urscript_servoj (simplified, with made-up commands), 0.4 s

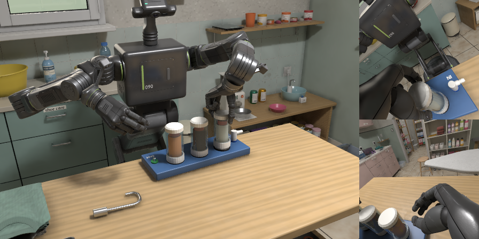R joints 72 67 -49 107 -83 52 -128, 523 -212 185, 0 77 -64, 100 0 0, 6, tips 15 36 124, 24 58 126, 6 58 126, -10 41 66, -22 39 59. L joints 114 4 -114 43 146 -115 -132, 509 72 147, -1 0 -100, 99 14 -1, 62, tips 15 -8 124, 23 -84 125, 6 -85 125, -10 -41 65, -21 -39 60. Torso joints 229. Camera 1400 -473 576, -85 37 -39, 41 91 -3
right: servoj([1.2533, 1.1737, -0.8636, 1.8668, -1.4549, 0.8998, -2.2372])
right: rq_move(238)
right: set_thumb([0.015, 0.036, 0.124])
right: set_index([0.024, 0.058, 0.126])
right: set_middle([0.006, 0.058, 0.126])
right: set_ring([-0.010, 0.041, 0.066])
right: set_little([-0.022, 0.039, 0.059])
left: servoj([1.9935, 0.0745, -1.9968, 0.7494, 2.5453, -2.0153, -2.3017])
left: rq_move(91)
left: set_thumb([0.015, -0.008, 0.124])
left: set_index([0.023, -0.084, 0.125])
left: set_middle([0.006, -0.085, 0.125])
left: set_ring([-0.010, -0.041, 0.065])
left: set_little([-0.021, -0.039, 0.060])
set_torso([0.229])

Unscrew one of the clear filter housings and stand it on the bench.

right: set_middle([0.006, 0.058, 0.125])
right: set_ring([-0.010, 0.040, 0.067])
right: set_little([-0.021, 0.039, 0.060])
left: rq_move(123)
left: set_thumb([0.015, -0.010, 0.124])
left: set_index([0.023, -0.075, 0.126])
left: set_middle([0.006, -0.075, 0.125])
left: set_little([-0.021, -0.039, 0.059])
